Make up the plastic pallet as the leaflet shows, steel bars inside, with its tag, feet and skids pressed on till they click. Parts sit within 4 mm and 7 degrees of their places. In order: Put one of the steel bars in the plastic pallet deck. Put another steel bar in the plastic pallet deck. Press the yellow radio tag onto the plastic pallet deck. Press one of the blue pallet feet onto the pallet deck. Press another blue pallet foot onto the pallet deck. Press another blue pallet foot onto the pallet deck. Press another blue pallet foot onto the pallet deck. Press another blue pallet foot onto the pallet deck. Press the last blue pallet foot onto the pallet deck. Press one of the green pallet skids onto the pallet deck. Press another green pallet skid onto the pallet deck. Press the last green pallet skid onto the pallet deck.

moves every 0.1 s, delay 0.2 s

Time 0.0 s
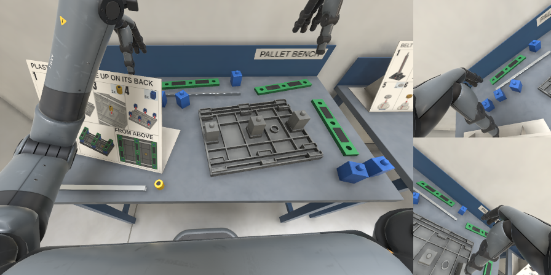C553 R562541357501600499496501600096t517487622i529606624m506607625r482607621e618532270 L448558363501600502504501400096t517513622i529394623m506393625r482393621e408578297 E497554

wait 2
Lr501511502
Lr504542495
Lr505562468
Lr503550450
Lr501522458
hold
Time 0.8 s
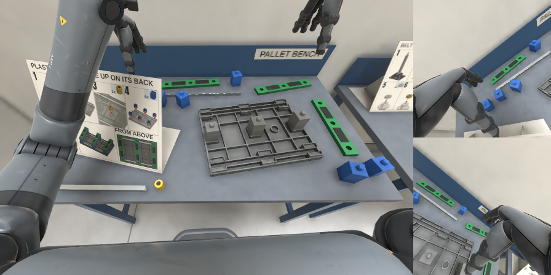C553 R562541357501600499496501600096t517487622i529606624m506607625r482607621e618532270 L447558363501600502504501400096t517513622i529394623m506393625r487457590e408578297 E497554

Lr500501493
Lr500499495
hold
Rr501490501
Rr504458495
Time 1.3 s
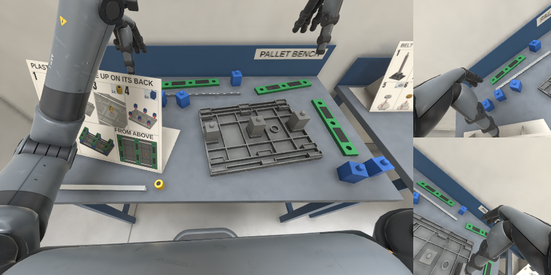C553 R562541357501600499496501600096t517487622i529606624m506607625r482607621e618532270 L448558363501600502504501400096t517513622i529394623m506393625r487460567e408578297 E497554

Rr505437468
Rr503450449
Rr501479456
Rr500497478
Rr500500493
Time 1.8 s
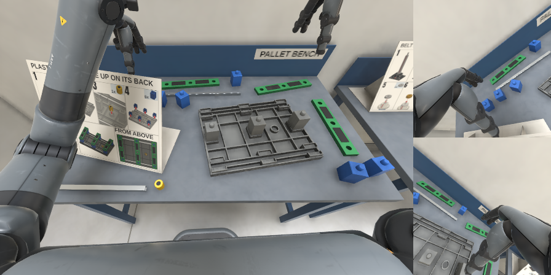C553 R562541357501600499496501600096t517487622i529606624m506607625r487540574e618532270 L448558363501600502504501400096t517513622i529394623m506393625r487460567e408578297 E497554

Rr500500497
R500499500 L500499500
R500495500e500495500 L500495500e500495500
R500490500e500490500 L500490500e500490500
R500486499e500485499 L500486499e500486499
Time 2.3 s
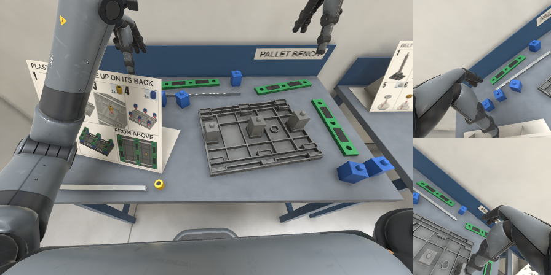C554 R562541357501600499496501600096t517487622i529606624m506607625r487540567e618532270 L448558363501600501504501400096t517513622i529394623m506393625r487460567e408578297 E497554

R500482499e500482500 L500482499e500482499
R500478500e500478500 L500478500e500478500
R500475500e499477501 L500475500e500476501
R500473500e499478502 L500473500e501475503
R499476500e499480502 L500476500e501478502
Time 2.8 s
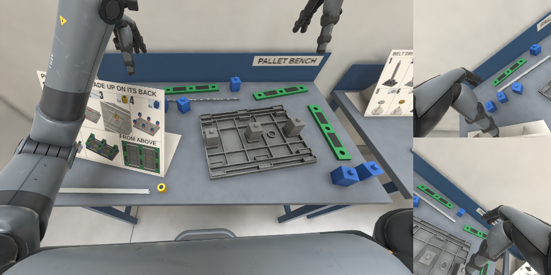C553 R563541357501600499496501600096t517487622i529606624m506607625r487540567e618532271 L448558363501600502504501400096t517513622i529394623m506393625r487460567e408577297 E497554

R499479500e500480501 L500479500e500480501
R500481500e500481500 L500481500e500481500
R500482500e501481499 L500482499e500482499
R500480499e500480500 L500481499e500480499
R500478499e500479500 L500478500e500478500
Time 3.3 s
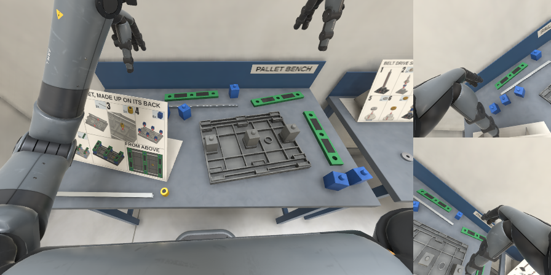C553 R562540357501600499496501600096t517487622i529606624m506607625r487540567e618532271 L448557363501600501504501400096t517513622i529394623m506393625r487460567e408577298 E497554

R500478500e500479500 L500477500e500478501
R500480500e500480500 L500479500e500480500
R500481500e500479499 L500481500e500480499
R500480500e500478499 L500480500e500480499
R500478500e500479500 L500478499e500479500
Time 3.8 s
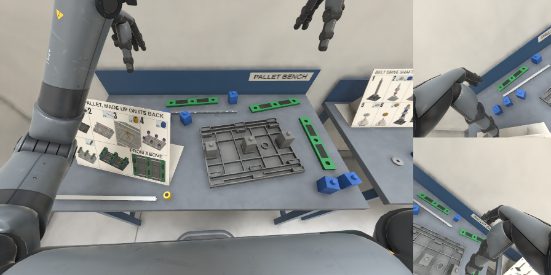C553 R562540357501600499496501600096t517487622i529606624m506607625r487540567e618532271 L448557363501600501504501400096t517513622i529394623m506393625r487460567e408577298 E497554

R500477500e500479501 L500478499e500479500
R500478500e500479500 L500479500e499478500
R500479500e500479500 L500479500e500479500
R500480499e500479499 L499480500e500480500
R500481499e500480499 L500480500e500481500
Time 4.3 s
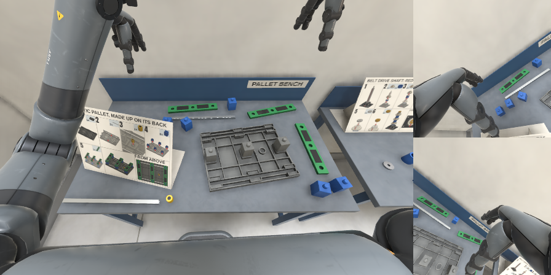C553 R563540357501600499496501600096t517487622i529606624m506607625r487540567e618532271 L448557363501600501504501400096t517513622i529394623m506393625r487460567e408577298 E497554

R500482500e500481500 L500482500e500481500
R500480500e500481501 L500480500e500480500
R500480500e500480500 L500480500e500480500
R500480500e500480500 L500480500e500480500
R499482500e500480499 L500482499e500481499
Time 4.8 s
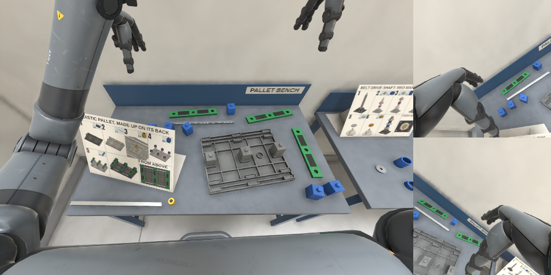C553 R563540357501600499496501600096t517487622i529606624m506607625r487540567e618532271 L448557363501600501504501400096t517513622i529394623m506393625r487460567e408577298 E497554

R500484500e501480498 L500484499e499483498
R500488499e501484497 L500489500e499487497
R500493499e501491498 L500494500e499493498
R500498500
hold
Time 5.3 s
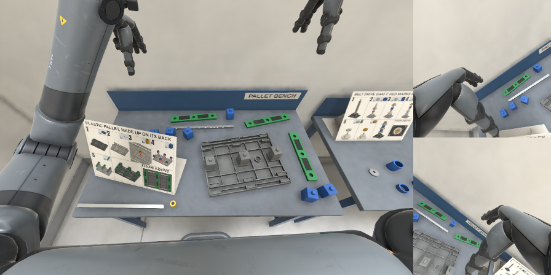C553 R562542357501600499496501600096t517487622i529606623m506607625r487540567e618532270 L448559363501600502504502400096t517513622i529394623m506393625r487460567e408578297 E497554

hold
hold
hold
B500500502
B500500508
B500500520
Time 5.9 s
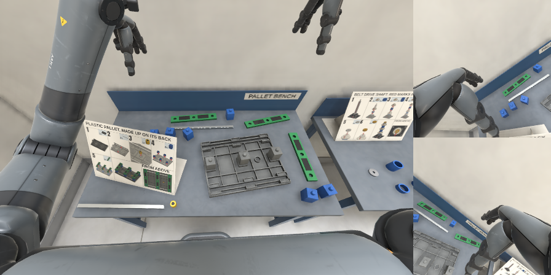C553 R562542357501600499496501600096t517487622i529606623m506607625r487540567e618532270 L448558363501600501504501400096t517513622i529394623m506393625r487460567e407578297 E497554

L498500500 B500500533
R497499501 B500500545
L496500500 B500500553
B500500561
R498500499 B500500567
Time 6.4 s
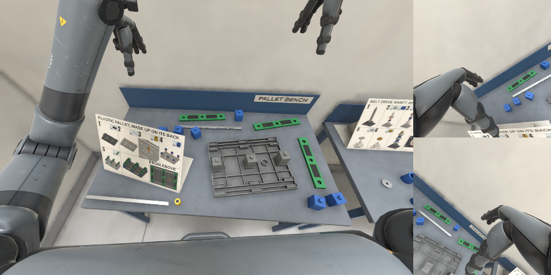C553 R562541357500600499496501600096t517487622i529606624m506607625r487540567e616532273 L447558363501600501504501400096t517513622i529394623m506393625r487460567e405578295 E497554

R499500499 L500499499 B500500573
B500500577
L499500499 B500500579
B500500579
B500500578
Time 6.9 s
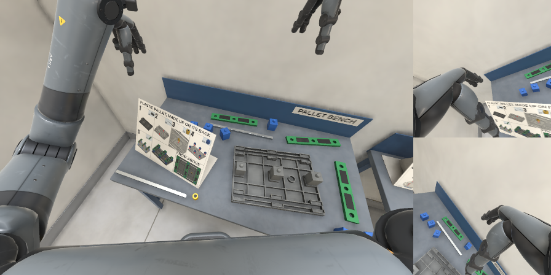C553 R562542357501600499496501600096t517487622i529606623m506607625r487540567e616532274 L447558363501600501504501400096t517513622i529394623m506393625r487460567e405578294 E497554

B500500574
B500500568
B500500560
B500500552
B500500542
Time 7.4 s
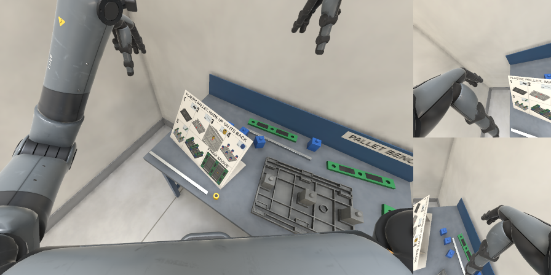C553 R562541357501600499496501600096t517487622i529606623m506607625r487540567e617532274 L447558363501600501504501400096t517513622i529394623m506393625r487460567e406578294 E497554

R502500499 L502499500 B500500531
B500500520
hold
R503500499 L503500500
hold
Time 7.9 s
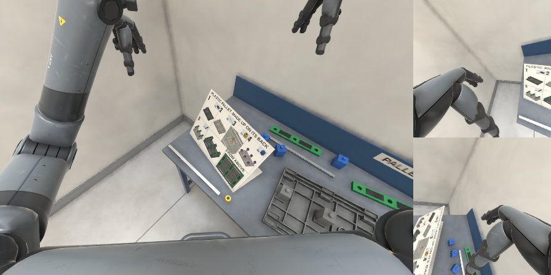C553 R562541357501600499496501600096t517487622i529606623m506607625r487540567e618532271 L447558363501600502504501400096t517513622i529394623m506393625r487460567e408578297 E497554

hold
hold
hold
E499500
E485503
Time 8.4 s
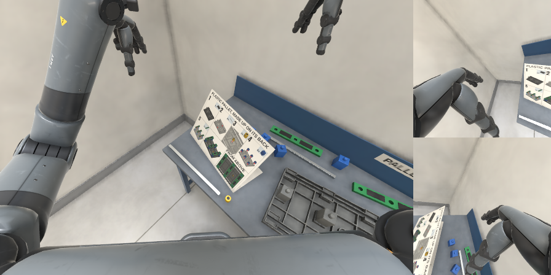C553 R562542357501600499496501600096t517487622i529606623m506607625r487540567e618532270 L448558363501600501504501400096t517513622i529394623m506393625r487460567e407578297 E497554

E458508
E424514
E392519
E372523
E366524
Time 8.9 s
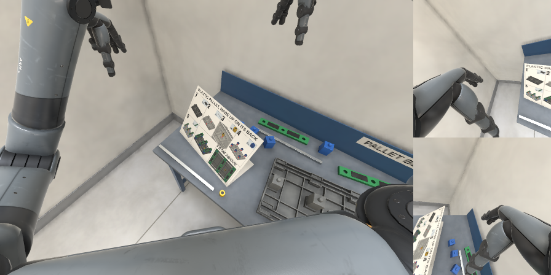C556 R536541368501600499476501597096t517487622i529606623m506607625r487540567e608532294 L423558351501600502524501403096t517513622i529394623m506393625r487460567e397577278 E486556

E375523
E399518
E434512
hold
hold
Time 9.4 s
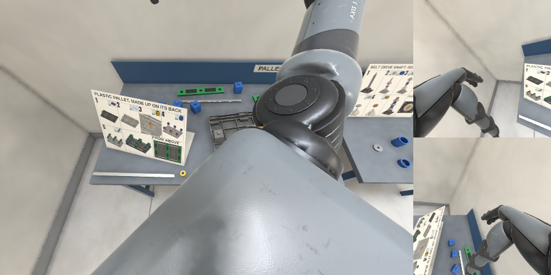C562 R447539366501600500422501563096t517487622i529606623m506607625r487540567e548530351 L366556284500600502578501438096t517513622i529394623m506393625r487460567e390575210 E448563

hold
hold
hold
hold
R502506504t500501500i500499500m500499500
R504512508500501500500t500506502i499494501m500493500
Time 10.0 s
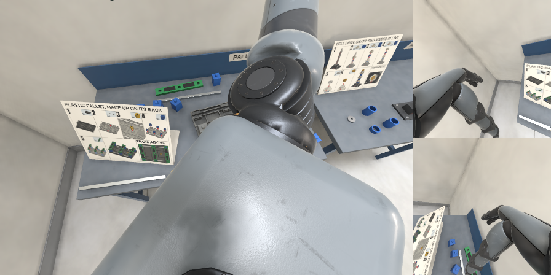C563 R437539362501600500418501557096t517487622i529606623m506607625r487540567e539530355 L363556274500600502583501444096t517513622i529394623m506393625r487460567e393575202 E444564

R507519512500503500500t500512502i499489501m500488500
R510526515500504500500t500514501i499486501m500488500
R512535518500505500500t500511500i499488500m500488500
R513542519500506500500t500509499i499489500m500488500
R514546519500508500500t500511500i499489500m500488500
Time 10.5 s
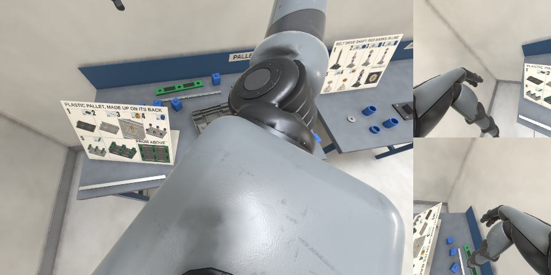C563 R440549368501600500420501560076t517501624i528592625m506594625r487540567e548528352 L363556274500600502583501444096t517513622i529394623m506393625r487460567e393575202 E444564

R514549520500509500500t500513500i499489500m500488500
R513549519500510500500t500512500i499489500m500488500
R513550518500511500500t500510500m500489500
R515550518501512501500t500508500i499494500m500495500
R517549517501512501500t500502500i500496500m500496500
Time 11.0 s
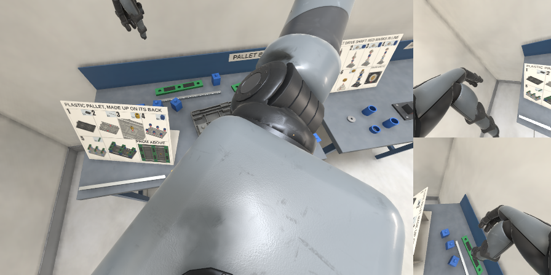C563 R447575379502600499431501573040t517518624i526574625m506574625r487540567e555525348 L363556274500600502583501444096t517513622i529394623m506393625r487460567e393575202 E444564

R516548517500512500500t500503500m500498500
R514547518500512500500t500503499i500497499m500497499
R515549518500512500500t500502500i500499500m500499500
R516550518500512500500
R515549517501512500500i500501500m500501500
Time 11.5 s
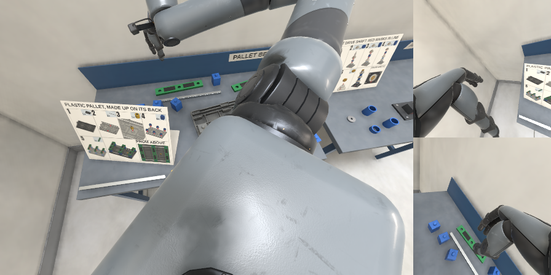C563 R456601389501600499449501586027t517524623i525568624m506568624r487540567e556533349 L363556274500600502583501444096t517513622i529394623m506393625r487460567e392575202 E444564

R515548517501511500500e495526505
R515548518501510500500
R515547519500510500500
R516548518500509500500
R516549517501508500500
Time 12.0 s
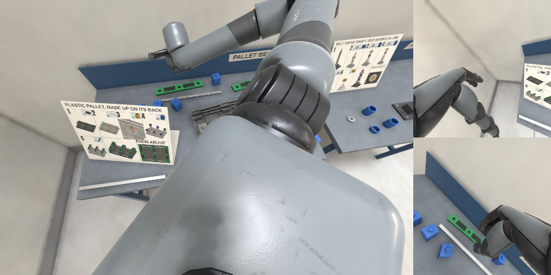C563 R464628398501600500468501595028t517524624i526569624m506569624r487540567e554548352 L363556274500600502583501444096t517513622i529394623m506393625r487460567e393575202 E444564

R514550515501507500500
R511549514500505500500
R508545510500503500500
R505541507
R502534504e491522496
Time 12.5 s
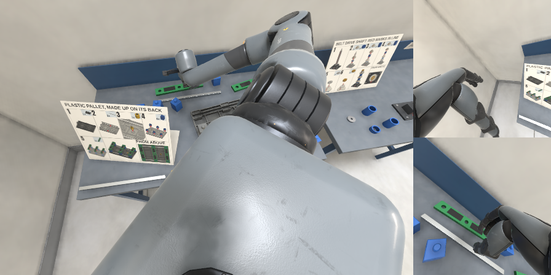C563 R472655407502600499481502598029t517524624i526569624m506569624r487540567e550566350 L363556274499600502583501444096t517513622i529394623m506393625r487460567e393575202 E444564

R501528502e492517497
R500519501501500501500e494513497
R500513500
R500506501
hold
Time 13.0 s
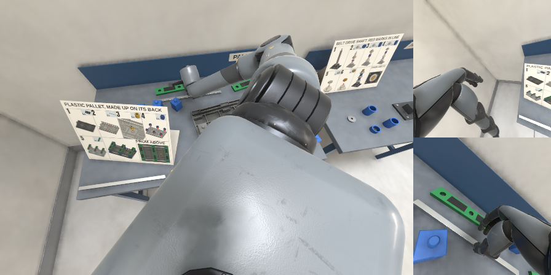C563 R473670408501600499481501598029t517524624i526569624m506569624r487540567e546575348 L363556274500600502583501444096t517513622i529394623m506393625r487460567e393575202 E444564

hold
hold
R502507501
R503515502500501500500
R503521501
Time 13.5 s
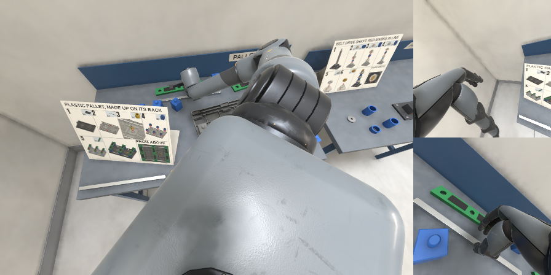C563 R473672409501600500481501598029t517524624i526569624m506569624r487540567e545576348 L363556274500600502583501444096t517513622i529394623m506393625r487460567e393575202 E444564

R502521501
R501517500
R500511499
R500505499
hold
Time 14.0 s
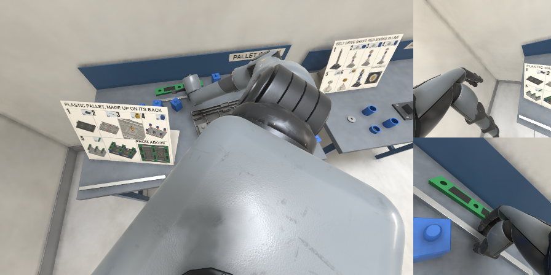C563 R474682409501600499482501598029t517524624i526569624m506569624r487540567e542583346 L363556274500600502583501444096t517513622i529394623m506393625r487460567e393575202 E444564

hold
Rt500503500i500498500m500498500
Rt500506500i500496500m500496500
Ri500496500m500496500
R500499500t500505500i500496500m500496500
Rt500505500i500496500m500496500
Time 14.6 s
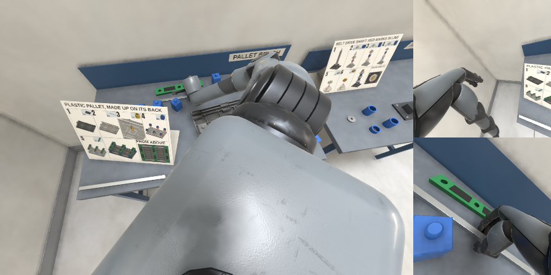C563 R474682409501600499482501598022t517528624i525566624m506566624r487540567e542583346 L363556274500600502583501444096t517513622i529394623m506393625r487460567e393575202 E444564

Rt500505500i500495500m500498500
Rt500505500i500501500m500501500
Rt500505500
Rt500505498i500495499m500496499
Rt501515494i499488497m500491497r500500498
